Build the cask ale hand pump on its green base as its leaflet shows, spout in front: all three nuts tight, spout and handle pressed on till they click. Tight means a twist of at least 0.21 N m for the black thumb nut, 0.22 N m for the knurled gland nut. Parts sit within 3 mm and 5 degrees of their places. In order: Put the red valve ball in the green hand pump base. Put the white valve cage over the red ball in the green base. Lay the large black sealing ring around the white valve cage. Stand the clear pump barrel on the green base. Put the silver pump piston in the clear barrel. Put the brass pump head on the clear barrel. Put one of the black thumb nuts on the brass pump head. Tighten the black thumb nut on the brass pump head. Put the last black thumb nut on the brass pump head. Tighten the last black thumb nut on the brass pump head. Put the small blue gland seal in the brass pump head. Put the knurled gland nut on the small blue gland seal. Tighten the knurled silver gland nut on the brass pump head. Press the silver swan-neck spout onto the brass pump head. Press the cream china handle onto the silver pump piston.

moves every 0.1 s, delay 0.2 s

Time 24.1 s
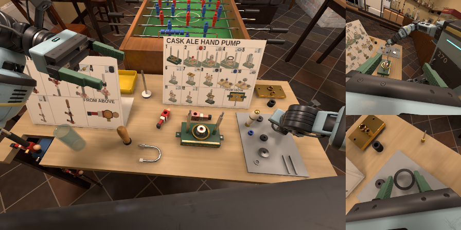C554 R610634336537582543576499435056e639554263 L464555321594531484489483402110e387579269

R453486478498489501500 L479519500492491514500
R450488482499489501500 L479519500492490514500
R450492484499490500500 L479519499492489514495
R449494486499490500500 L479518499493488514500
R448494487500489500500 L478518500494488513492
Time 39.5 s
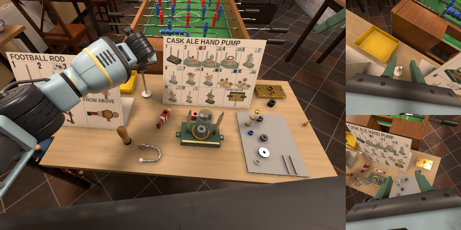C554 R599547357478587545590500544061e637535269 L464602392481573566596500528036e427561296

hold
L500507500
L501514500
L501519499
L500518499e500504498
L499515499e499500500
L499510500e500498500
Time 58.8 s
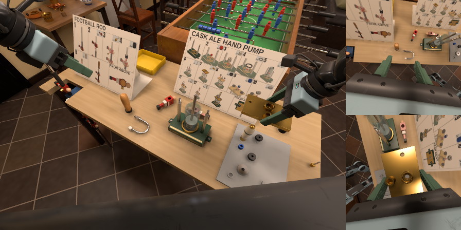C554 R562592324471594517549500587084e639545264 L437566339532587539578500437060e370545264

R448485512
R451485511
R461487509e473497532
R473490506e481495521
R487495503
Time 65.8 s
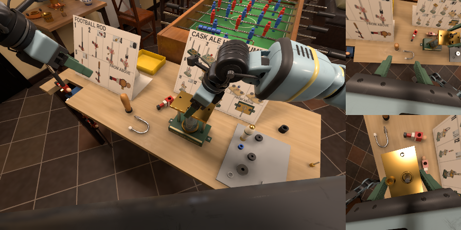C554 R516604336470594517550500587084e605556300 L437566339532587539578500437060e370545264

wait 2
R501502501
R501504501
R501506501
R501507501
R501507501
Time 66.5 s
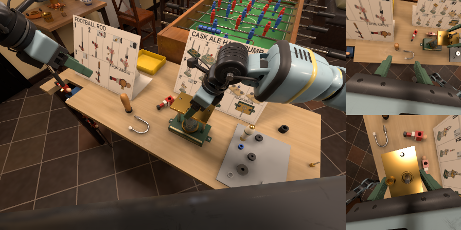C554 R516606336470594517550500587084e605557300 L437566339532587539578500437060e370545264

R501508501
hold
hold
R501505501
R501502501
R500501501
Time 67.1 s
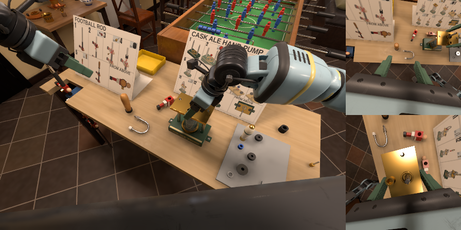C554 R516606336470594517550500587084e605557300 L437566339532587539578500437060e371545265

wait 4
R501501501
hold
hold
R501501502
R500500502
R500500501
hold
R500500500
R501500499
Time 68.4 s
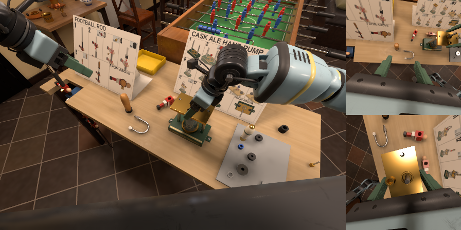C554 R516606336470594517550500587084e605557300 L437566339532587539578500437060e370545264

R502500499
R502500500
R502500501
R502500502
R501500502
R500501502
hold
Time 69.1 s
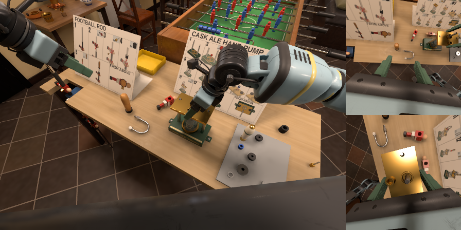C554 R516606336470594517550500587084e605557300 L437566339532587539578500437060e370545264

R501501501
R501502501
R501504501
R501506501
R501508501
R501509501
hold
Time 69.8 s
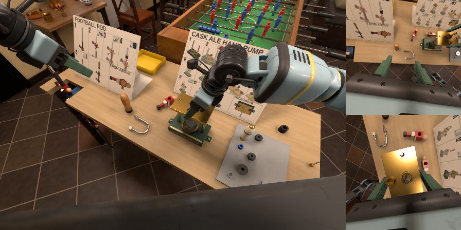C554 R516606336470594518550499587084e605558300 L437566339532587539578500437060e370545265

hold
R501505501
R501502500
R501501500
hold
R501500500
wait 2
R501500501
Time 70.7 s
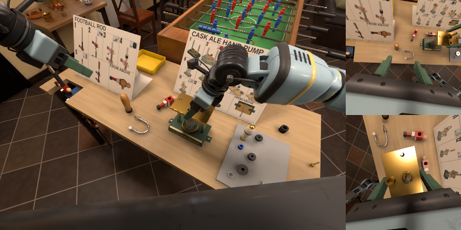C554 R516606336470594517550500587084e605558300 L437566339532587539578500437060e371545264

hold
R500500501
hold
R499500500
hold
R500500499
hold
R501501499
R502501500
R502500501
R502500502
hold
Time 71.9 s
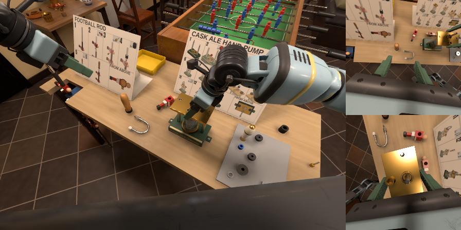C554 R516606336470594517550500587084e605558300 L437566339532587539578500437060e371545264

R500500503
R499500503
R499500502
R499500501
R499500499
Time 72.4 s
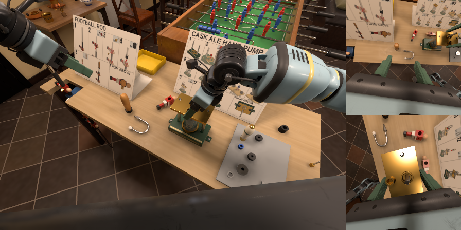C554 R516606336471594516550500587084e604558300 L437566339532587539578500437060e370545264

R500500499
hold
R501498501
R501499501e501497500
R501502501e501498500
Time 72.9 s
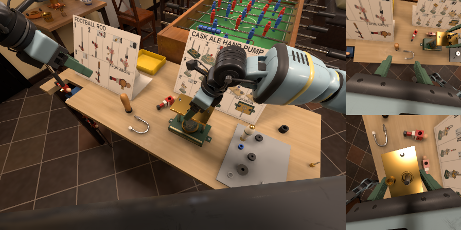C554 R516606335471594517550500587084e604558300 L437566339532587539578500437060e370545264

R501503501e501500500
R501504501e501501499
hold
hold
hold
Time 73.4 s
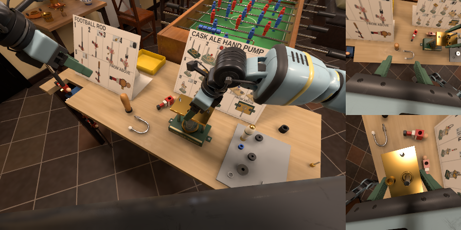C554 R516608336470594517550500587084e605558300 L437566339532587539578500437060e370545264

hold
R501500501500500500514
hold
hold
hold
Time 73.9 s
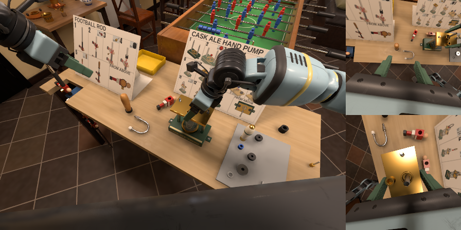C554 R516608336470594517550500587098e605558300 L437566339532587539578500437060e370545264

R500499499
R503490497
R507480496
R510480494
R512485492499500498500
R523491487498501496500
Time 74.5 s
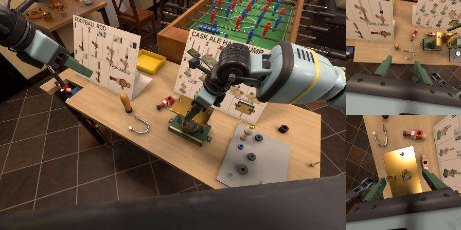C554 R518603335470594517550500587098e607555298 L437566339532587539578500437060e370545264

R535495481496502495495
R544505476495502494500
R546515475495502494474
R546523475495502493500
R546527476496502493471e527499471
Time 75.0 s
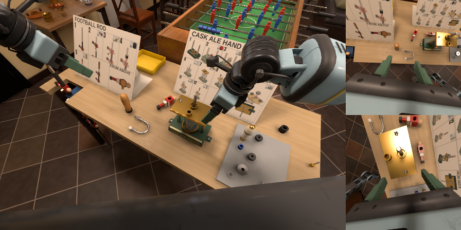C554 R535601325478597512552501585086e620553289 L437566339532587539578500437060e370545264

R545530477496502493500
R544530478496502494489
R543530479496502494500
R542530481496503494500
R537530484496502494500
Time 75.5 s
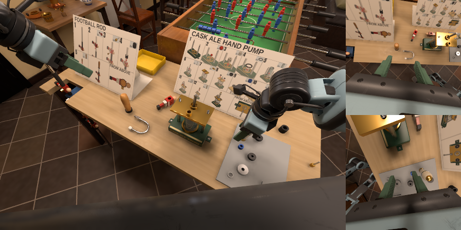C554 R562618312492600505556501583046e634553272 L437566339532587539578500437060e370545264

R531530487497502494500
R519526492498501496500
R508522496499501498500
R502512499
hold
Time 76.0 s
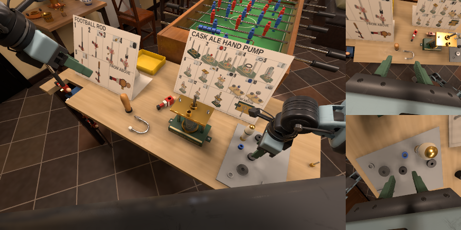C554 R575632306500600500558500581046e637555265 L437566339532587539578500437060e370545264

R500500500500500500500
hold
R499501500
R498506500
R498512500
R498517500
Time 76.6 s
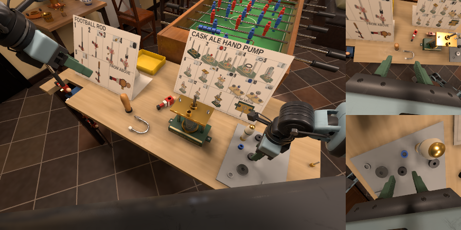C554 R575634306500600500559500581046e637556266 L437566339532587539578500437060e370545264

R499519499
R500515499e497503504
R500511499
hold
hold
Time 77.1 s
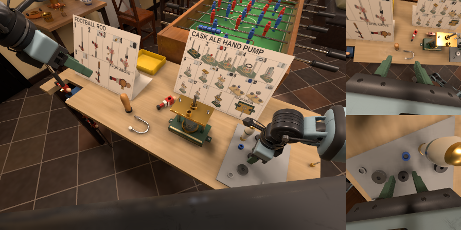C554 R575642306500600500559500581046e635558268 L437566339532587539578500437060e370545264

hold
R500500500500500500490
hold
hold
hold
R500500500500500500482
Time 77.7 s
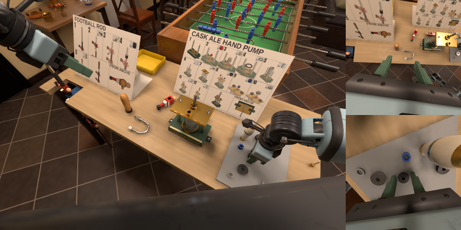C554 R575643305500600500559500581036e635559268 L437566339532587539578500437060e370545264

hold
hold
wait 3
R499488501500498500500
R496476502500496500500
R488466505500492500500
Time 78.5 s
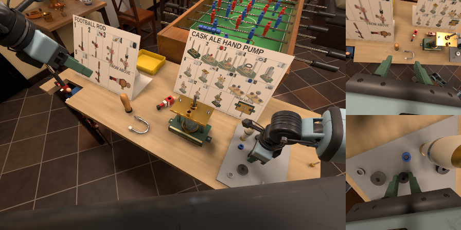C554 R575643305500600500558500581027e636558267 L437566339532587539578500437060e370545264

R480462508500488500500
R473460513500485500500
R469460516499484500500
R467460516499484500500e479491532
R466462515500484500500e477489532
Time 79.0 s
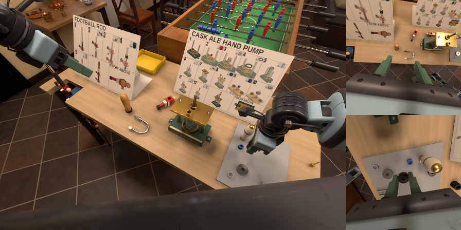C554 R565623310500600500540500591027e631555276 L437566339532587539578500437060e370545264

R464461516500484500500
R463463516500484500500
R463463519500484500500
R464465521500483500500
R464468522500484500500
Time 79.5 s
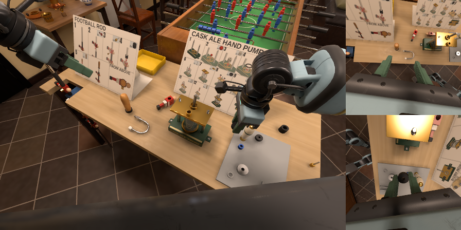C554 R544600320500600500508500600027e616549293 L437566339532587539578500437060e370545264

R463470523500484500500
R462473524500483500500
R461478525501483500500
R459486527501484500500
R460496527501484500500e456492515
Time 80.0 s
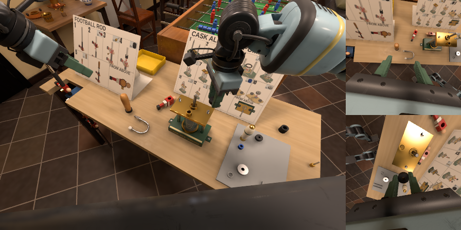C554 R523585332500600499477501597027e595542306 L437566339532587539578500437060e370545264

R465510525501485500500
R472522521501486501500
R483527514500489501500
R493525508500493500500
R498516503501497500500
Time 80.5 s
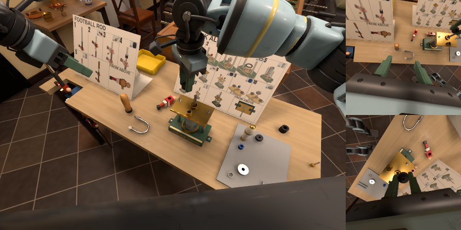C554 R507589343500600500454501589027e576543311 L437566338532587539578500437060e371544264

hold
hold
hold
R500505500
R499510499
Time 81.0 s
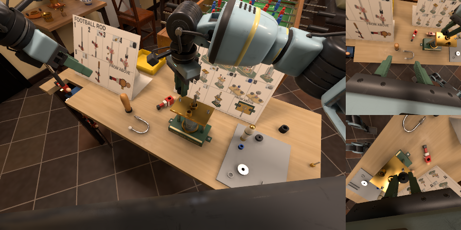C554 R506594344500600500450500586027e575545311 L437566338532587539578500437060e370544264

R498514499
R499516499
R500515499
R500511499
R500507499
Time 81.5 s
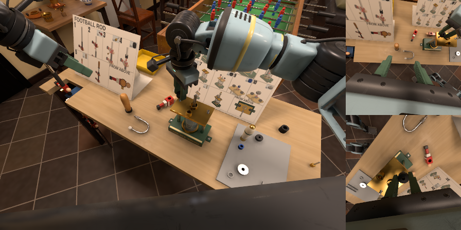C554 R505601344500600500450500586027e575548311 L437566338532587539578500437060e370545264

hold
hold
R501501500499520500500
R501501500499541500500
R501501500500550500500
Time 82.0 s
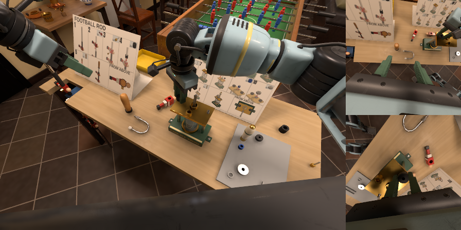C554 R505602344500600501453500588027e575549311 L437566338532587539578500437060e371545264

R501501500499551500500
R501501500499551500500
R501501499500551500500
R501501499500551500500
R501501499499551500500
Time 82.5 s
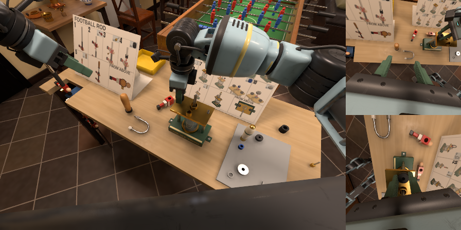C554 R505603344500600500542500591027e575551311 L437566338532587539578500437060e371545264

R501501499499551500500
R500501499500551500500
R500501499500551500500
R500501499500551501500
R500501499500551501500
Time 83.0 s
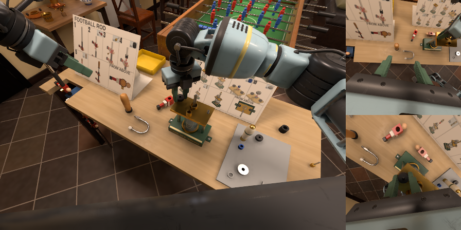C554 R505603344500600500598500520027e575553311 L437566338532587539578500437060e370545264

R500501499500551501500e500500500
R500501499500551501500
R499501499500550501500
R499501499500551501500
R499501499500551501500
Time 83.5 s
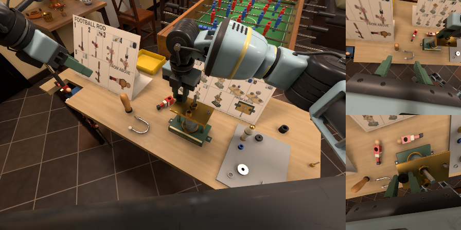C554 R505603344500600500574500433027e574554311 L437566339532587539578500437060e370545264

R499501499500550501500
R499501499500547501500
R499501499500530500500
hold
hold
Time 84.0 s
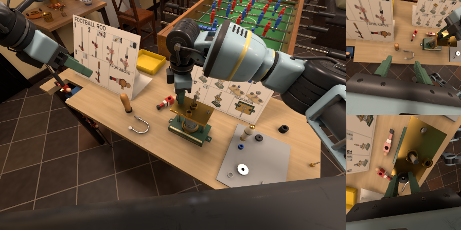C554 R506603344500600500495500400027e574557310 L437566339532587539578500437060e370545264

hold
R499501500500500500514
R499501500500500500509
hold
hold
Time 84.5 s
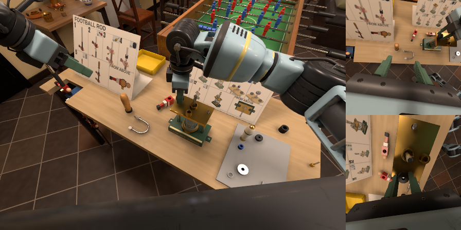C554 R505603344500600500491500400040e574557310 L437566339532587539578500437060e370545264

R500500500500488501500
R500500500500466501500
R500499500500451500500
R500499500500446500500
R500500500500445500500
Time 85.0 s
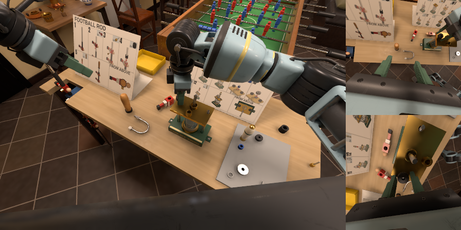C554 R505603344500600500523500403036e574556310 L437566339532587539578500437060e370545264

R500500500501446500500
R500500500501445500500
R500500500500446500500
R500500500500445500500
R500500500500445500500
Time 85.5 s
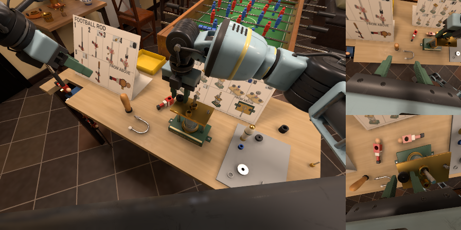C554 R505603344500600500595500469036e575553311 L437566339532587539578500437060e370545264

R500500500500446500500
R500500500500446500500
R500500500500445500500
R500500500500445500500
R501500500500446500500
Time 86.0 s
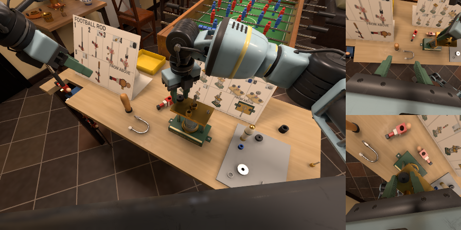C554 R505603344500600500576500565036e575552311 L437566339532587539578500437060e370545264

R501500500500445500500
R500500500500445500500
R500500500500446500500
R500500499500445500500
R500500499500445500500
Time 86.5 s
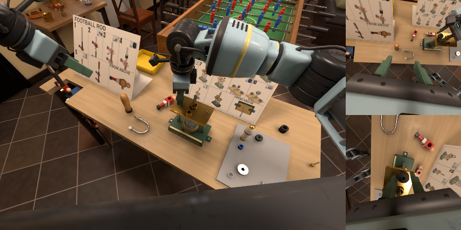C554 R505603344500600500475500597036e575550311 L437566339532587539578500437060e370545264

R500499500500446500500
R500499500500446500500
R500500500500445500500
R499500500500445500500
R500500501500446500500
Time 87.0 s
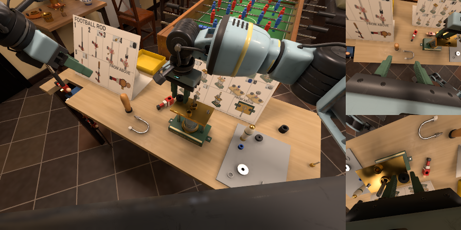C554 R505603344500600500408500538036e575549311 L437566339532587539578500437060e370545264

R500500500500446500500
R500500500500445499500
R500500500500445499500
R500500501500457500500
R500499501500479500500
